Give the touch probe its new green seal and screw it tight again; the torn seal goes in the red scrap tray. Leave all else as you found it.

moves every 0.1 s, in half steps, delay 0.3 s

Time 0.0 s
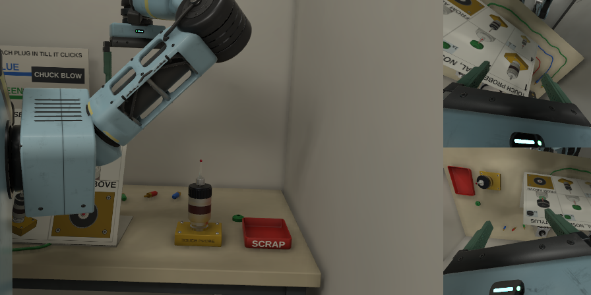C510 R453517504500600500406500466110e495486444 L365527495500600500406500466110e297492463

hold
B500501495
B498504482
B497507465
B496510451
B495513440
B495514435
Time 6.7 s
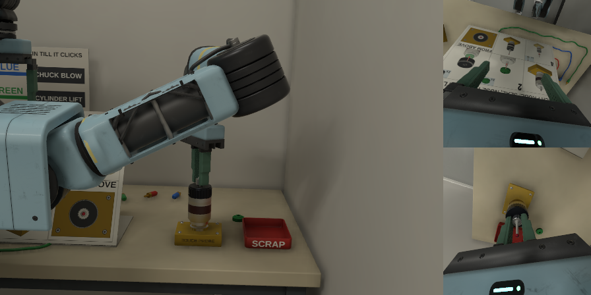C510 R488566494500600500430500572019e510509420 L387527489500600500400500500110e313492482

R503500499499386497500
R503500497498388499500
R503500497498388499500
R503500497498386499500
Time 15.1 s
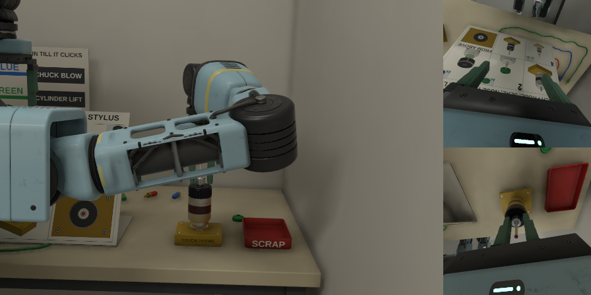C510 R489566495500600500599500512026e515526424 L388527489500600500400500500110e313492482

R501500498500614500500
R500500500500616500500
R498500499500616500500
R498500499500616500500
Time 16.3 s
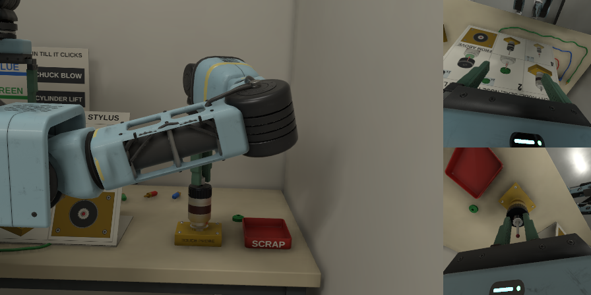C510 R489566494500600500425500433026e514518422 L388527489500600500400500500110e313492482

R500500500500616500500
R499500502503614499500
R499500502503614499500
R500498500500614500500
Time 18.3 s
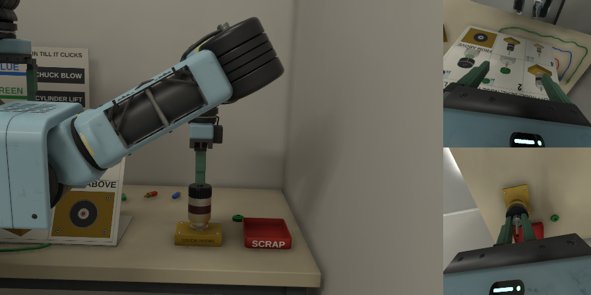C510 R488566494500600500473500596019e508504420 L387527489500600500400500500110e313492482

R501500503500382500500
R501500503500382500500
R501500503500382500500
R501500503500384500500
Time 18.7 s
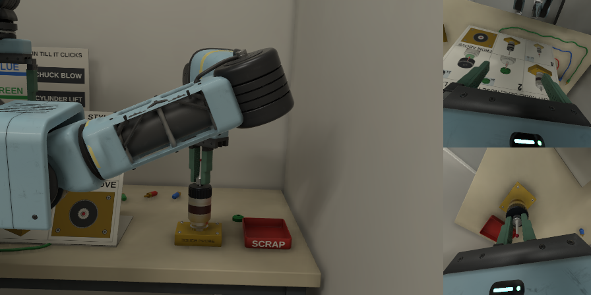C510 R488566494500600500409500541019e511512421 L388527489500600500400500500110e313492482

R501500503500384500500
R502500501500382500500
R502500501500382500500
R502502501500382500500
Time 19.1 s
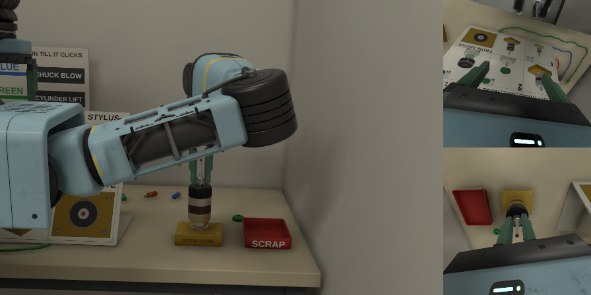C510 R488566494500600500410500457019e514518422 L388527489500600500400500500110e313492482

R502502501500384500500
R502502501498384499500
R502502501498384499500
R502502501500386500500
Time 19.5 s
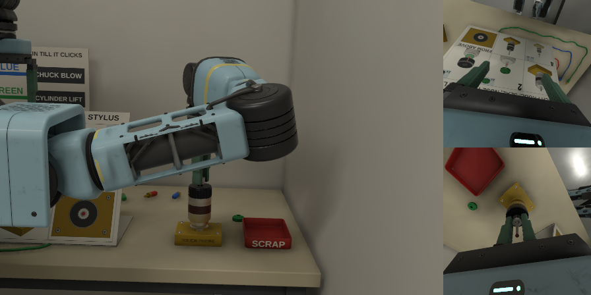C510 R488566494500600501477500403019e515523423 L387527489500600500400500500110e313492482

R502502501500386500500
R502502501500384500500
R503502499500384500500
R503502499500386500500
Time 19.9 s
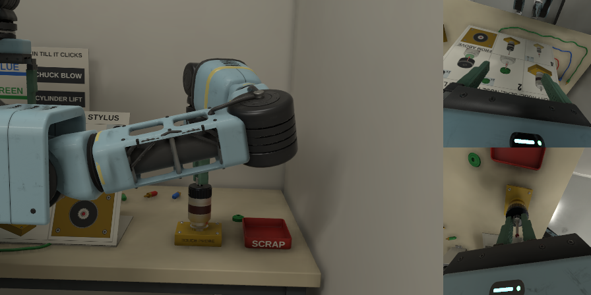C510 R488566494500600500559501419019e515525423 L387527489500600500400500500110e313492482

R503502499500394500500
R503502499500432500500
hold
hold
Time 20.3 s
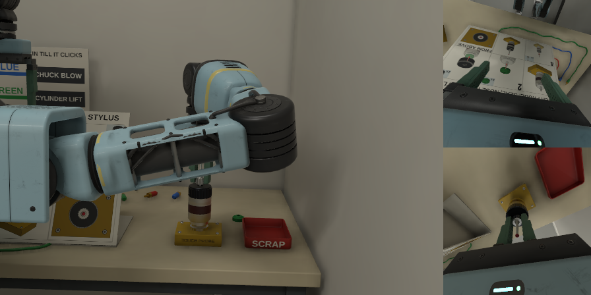C510 R488566494500600500600500502019e515526424 L387527489500600500400500500110e313492482

hold
R503502499500500500510
R503502499500500500507
hold
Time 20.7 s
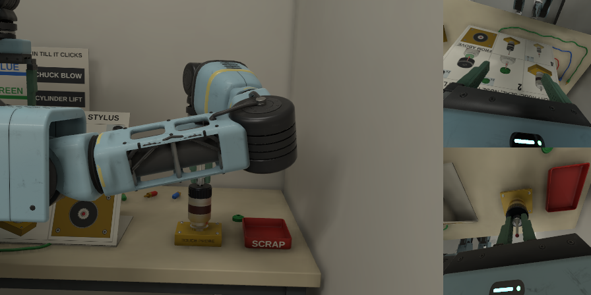C510 R488566494500600500599500513019e515526424 L387527489500600500400500500110e313492482

hold
R499500502500526500500
R500500500500572500500
R500498500501604498500
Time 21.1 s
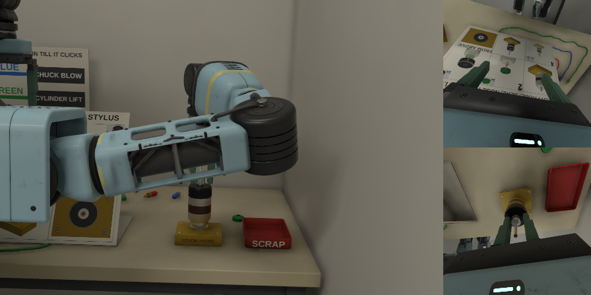C510 R489566494500600500599500513026e516527424 L388527489500600500400500500110e313492482

R500498500500614500500
R500500500500616500500
R500502500500616500500
R500500500500616500500
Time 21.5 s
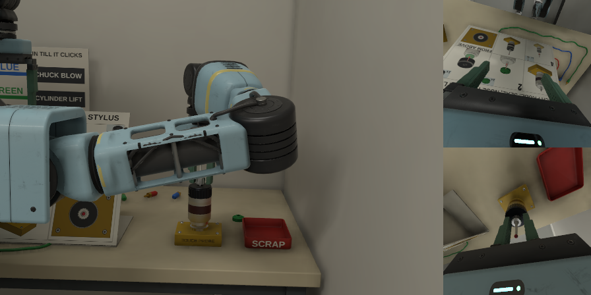C510 R489566494500600501590500457026e515525423 L388527489500600500400500500110e313492482

R500498500500616500500
R500500500500614500500
R500500500500614500500
R500500500500616500500
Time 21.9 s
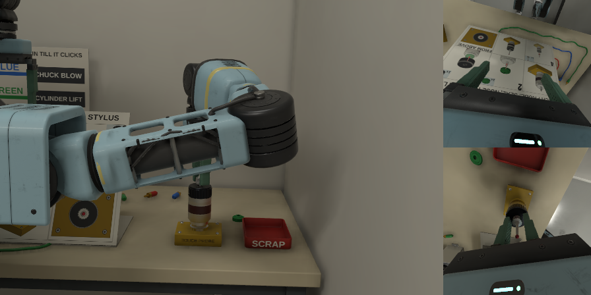C510 R489566494500600500525500403026e515523423 L388527489500600500400500500110e313492482

R500500500500616500500
R497500501500614500500
R498500499500614500500
R500500500500616500500
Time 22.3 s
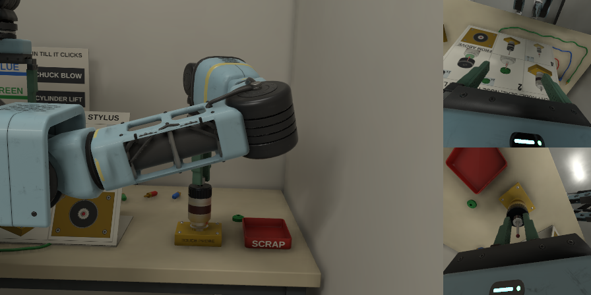C510 R489566494500600500442500419026e514519422 L388527489500600500400500500110e313492482

R500498500502616501500
R499500502502614501500
R500500500500614500500
R500500500500614500500
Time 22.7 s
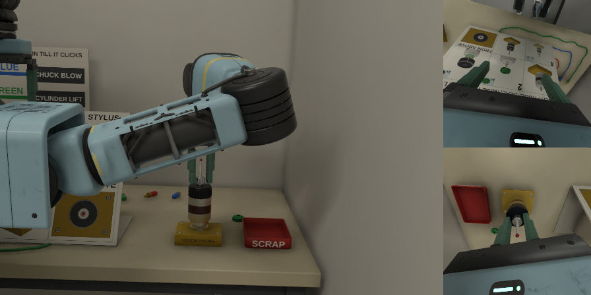C510 R489566494500600500400500504026e512514421 L388527489500600500400500500110e313492482

R499498502500614500500
R499500502502616501500
R500500500502616501500
R500500500500614500500
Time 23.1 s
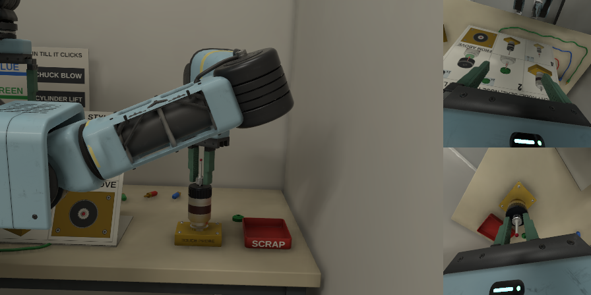C510 R489566494500600500438500578026e509506421 L388527489500600500400500500110e313492482

R497500501500614500500
R497500501500588500474
R500500500500542500500
hold
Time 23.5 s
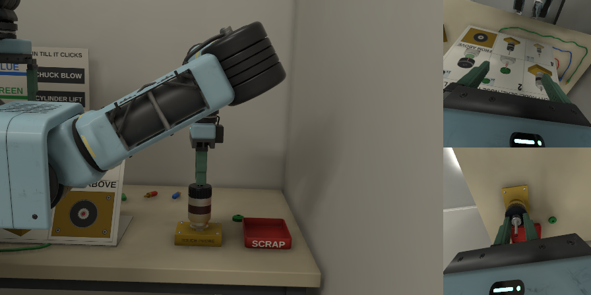C510 R489566494500600500510500600026e504497421 L388527489500600500400500500110e313492482

hold
R503500503503474499500
R503498503503428499500
R503498503500394500500
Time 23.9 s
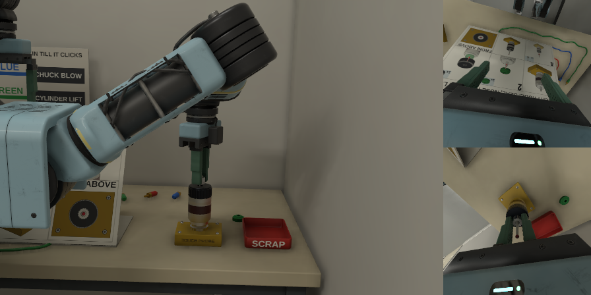C510 R488566494500600499539501592019e503495421 L387527489500600500400500500110e313492482

R503500503500384500500e523540500
R503500503502382501500
R503500503500382500500
R503500503500382500500
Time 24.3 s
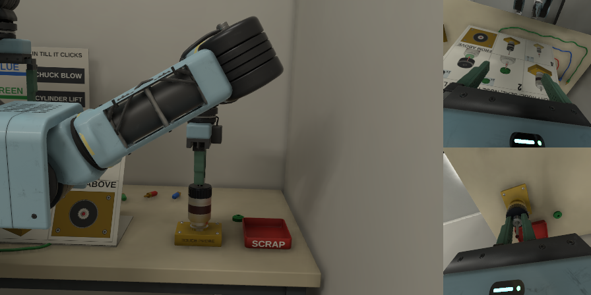C510 R488566494500600499483501599019e507503420 L387527489500600500400500500110e313492482

R503500503502382501500
R502500505502382501500
R502500505500384500500
R502500505500384500500
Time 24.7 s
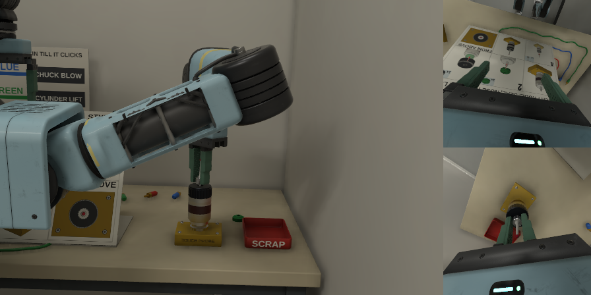C510 R488566494500600500414500550019e511512421 L387527489500600500400500500110e313492482

R502500505502382501500
R500500504502382501500
R500500504500382500500
R500500504499382502500
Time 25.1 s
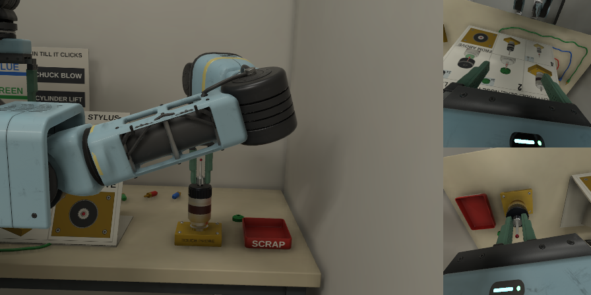C510 R489566494500600500406500467019e514518422 L387527489500600500400500500110e313492482

R499500504499382502500
R499500502500382500500
R499500502500382500500
R499500502499382502500
